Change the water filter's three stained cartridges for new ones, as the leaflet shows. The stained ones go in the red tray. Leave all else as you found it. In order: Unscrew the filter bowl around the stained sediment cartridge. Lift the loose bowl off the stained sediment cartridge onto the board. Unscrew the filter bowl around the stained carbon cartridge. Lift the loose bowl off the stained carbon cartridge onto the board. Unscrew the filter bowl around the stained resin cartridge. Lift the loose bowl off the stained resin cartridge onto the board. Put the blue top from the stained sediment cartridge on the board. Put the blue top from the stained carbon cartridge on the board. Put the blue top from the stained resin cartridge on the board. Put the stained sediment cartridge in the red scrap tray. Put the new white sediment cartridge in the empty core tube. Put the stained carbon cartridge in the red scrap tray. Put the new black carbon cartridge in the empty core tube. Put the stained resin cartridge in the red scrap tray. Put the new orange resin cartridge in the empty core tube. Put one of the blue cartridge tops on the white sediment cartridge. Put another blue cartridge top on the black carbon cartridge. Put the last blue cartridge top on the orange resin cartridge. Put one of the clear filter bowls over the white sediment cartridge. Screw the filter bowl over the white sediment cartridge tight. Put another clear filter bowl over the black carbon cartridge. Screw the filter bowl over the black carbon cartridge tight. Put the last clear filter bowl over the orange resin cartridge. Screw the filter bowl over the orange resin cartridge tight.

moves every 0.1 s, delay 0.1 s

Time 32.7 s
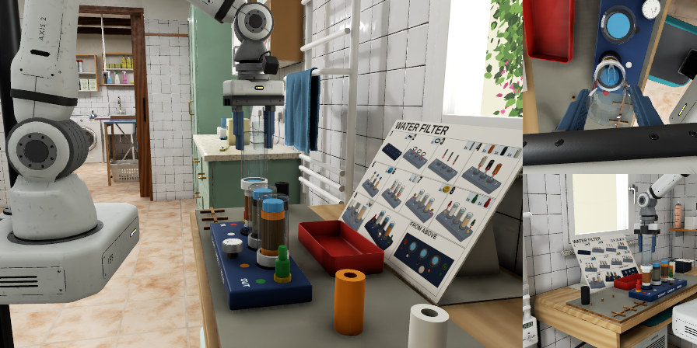C511 R497522447499600501409500459051e415423437

hold
hold
hold
R500494502500508500500
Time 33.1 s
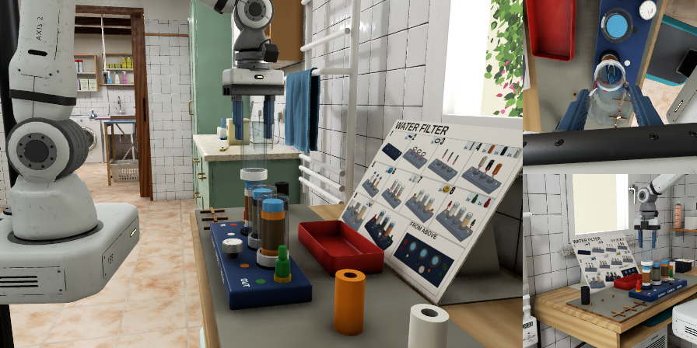C511 R496519446499600501409499459051e413423437

R500488505500516500500
R500487509500519500500
R499490514500519500500
R499496520500519500500
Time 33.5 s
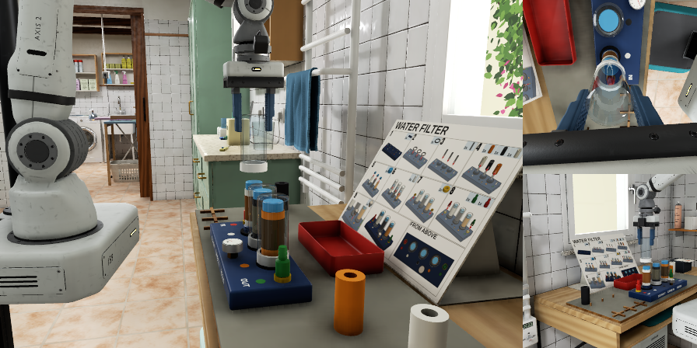C511 R496514450499600501401499483051e411423437

R498502526500519501500
R498508530500519501500
R498513531500519500500
R498515531500519500500
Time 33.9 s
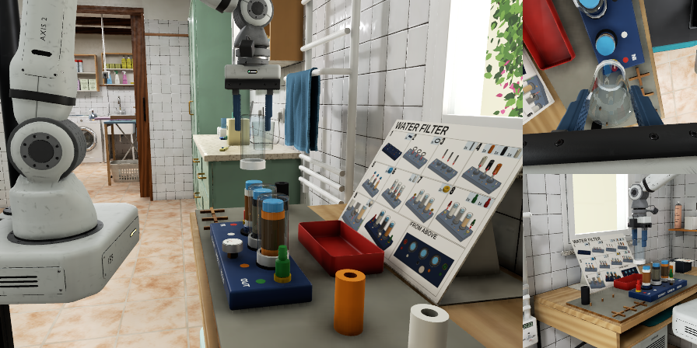C511 R495517463499600501401499512051e414423439

R499515530501519500500
R499518528501519500500
R498520526500519500500
R498522522500519500500
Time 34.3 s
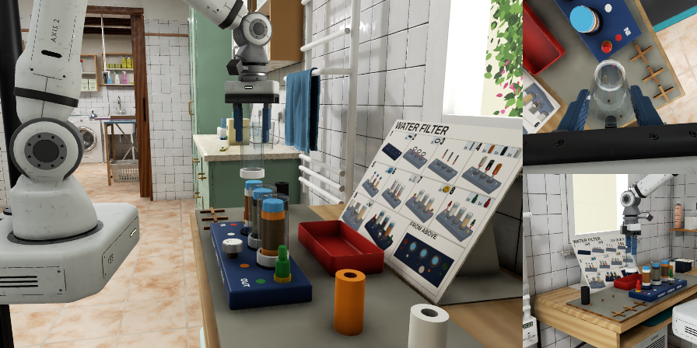C511 R494525475499600501408499539051e420424443

R498524519501519500500
R498529515501519500500
R499532513500519500500
R499532512500519500500
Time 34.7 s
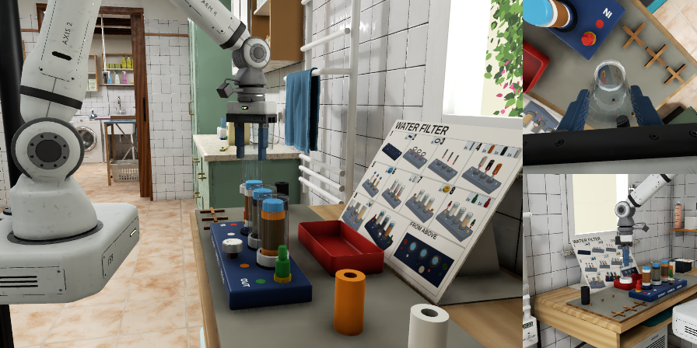C511 R493535482499600501421499561051e425426446

R500531509500519500500
R499528505500519500500
R499525503500519500500
R499519502500519499500
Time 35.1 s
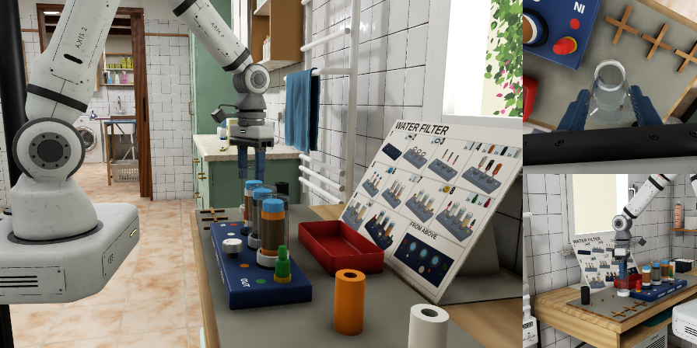C511 R493548485500600501441499581051e433429452

R500515501500518499500
R500511500500511500500
R501509499500504500500
hold
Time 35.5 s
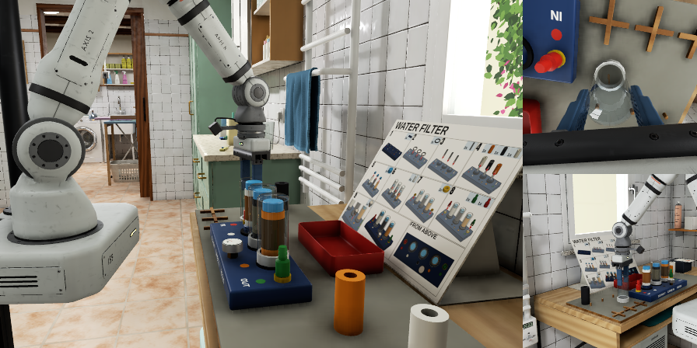C511 R493555486500600501459499591051e437431454

hold
R499501499500500500515
hold
hold
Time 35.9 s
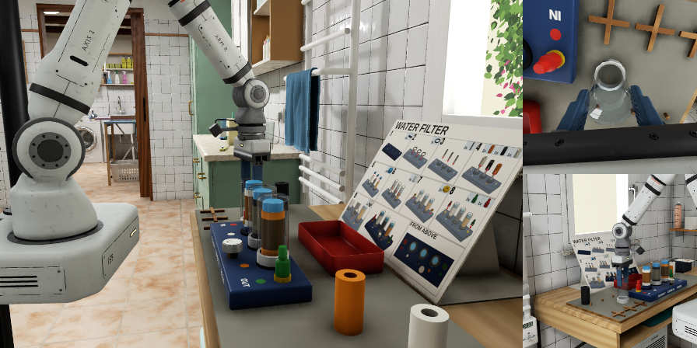C511 R493555486501600501459499591055e438431455

hold
R500499500500501500500
R500495500500508500500
R500489500500515500500
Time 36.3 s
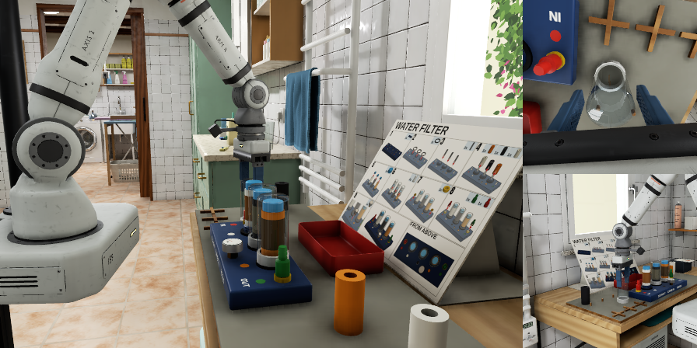C511 R493555486501600501461499592066e438431455

R501484501500518500500
R501481501500519500500
R501481500500519500500
R500482498500519500500
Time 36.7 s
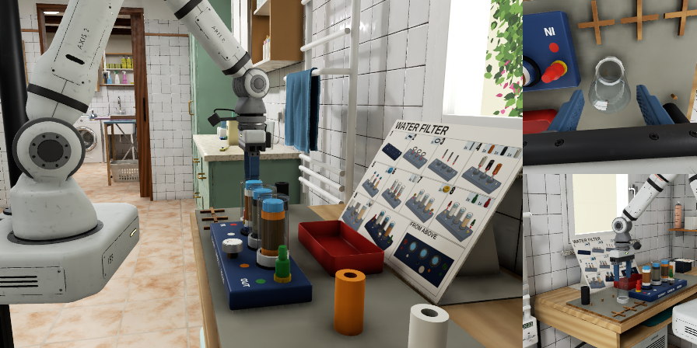C511 R494547486501600501490499600066e433429452

R501485493500519500500
R502488488500519500500
R501489482500518501500
R501488477500518501500
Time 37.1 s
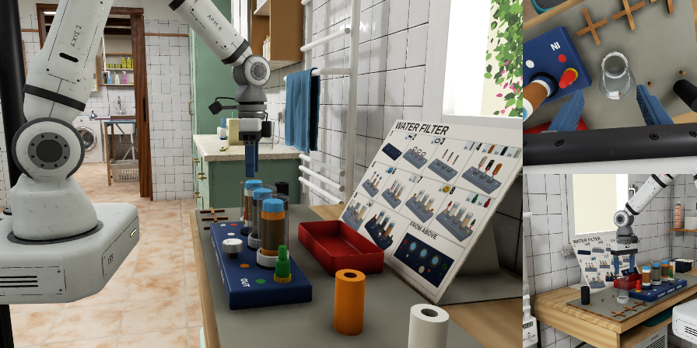C511 R495542483501600501515499599066e430428450

R502488472500519500500
R502490470500519500500
R502492470500519500500
R502493470499519500500
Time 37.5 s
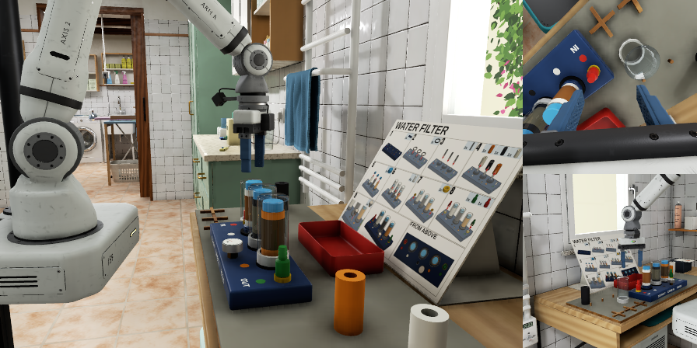C511 R496537470501600501545499589066e425426443

R503494470499518500500
R504494469499518500500
R504495470500519500500
R503494471500519500500
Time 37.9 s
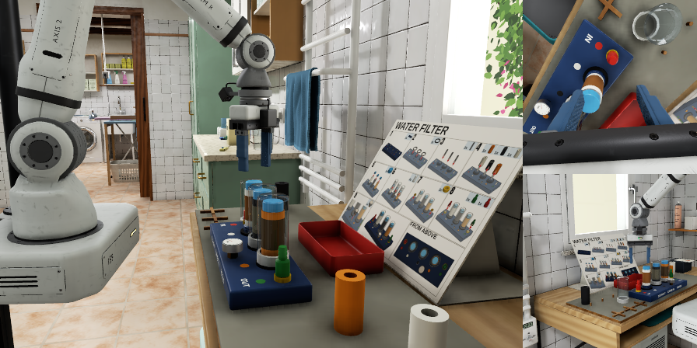C511 R498535458501600500565499576066e423425440

R503495472499519500500
R503496471499519500500
R504496471499519500500
R504495471500519500500
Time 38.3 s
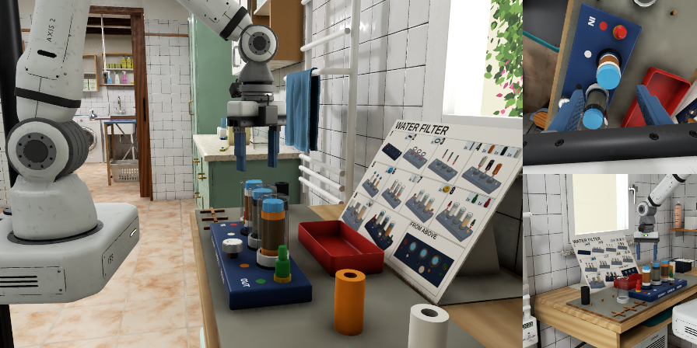C511 R500533444501600500586499551066e422425437

R503496472500518500500
R502498472499518500500
R501501476499519500500
R501504482500519500500
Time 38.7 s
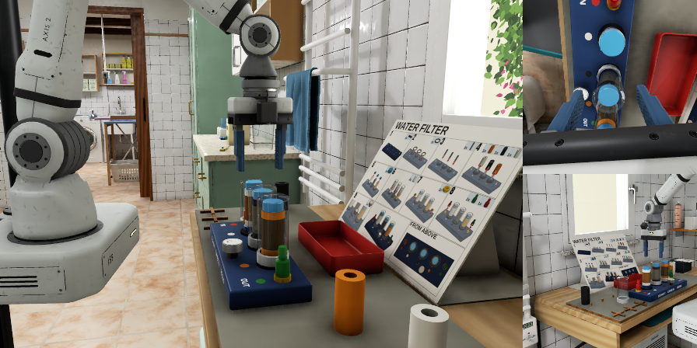C511 R501532433501600499597499526066e422425435

R501506488500519500500
R501506492499517500500
R500504496499511500500
hold
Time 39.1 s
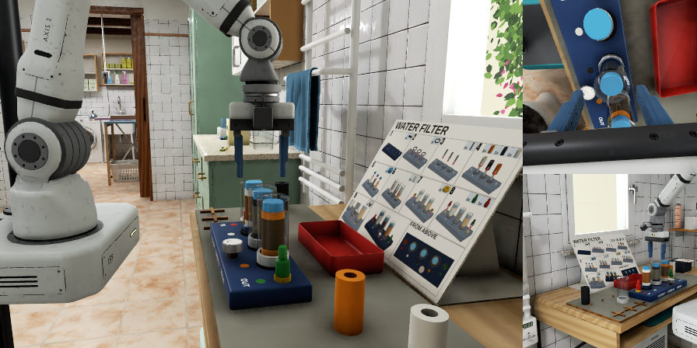C511 R502534429500600499600500504066e424425434

hold
hold
R501512501
R501525501
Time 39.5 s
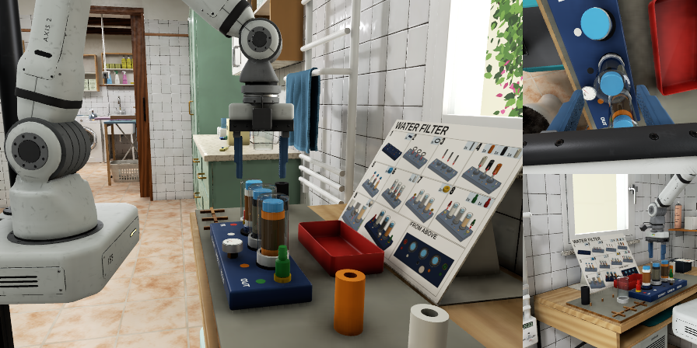C511 R502535429501600499600499502066e424425434

R502530501
R501527501
R499516500
R500505500
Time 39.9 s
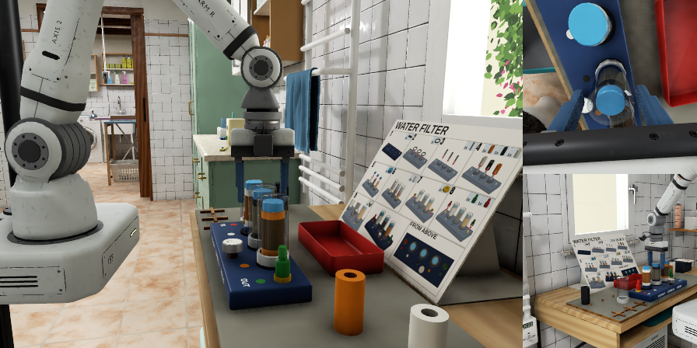C511 R502547429500600499600500502066e432427433

R500500500
R500500500500500500474
hold
hold
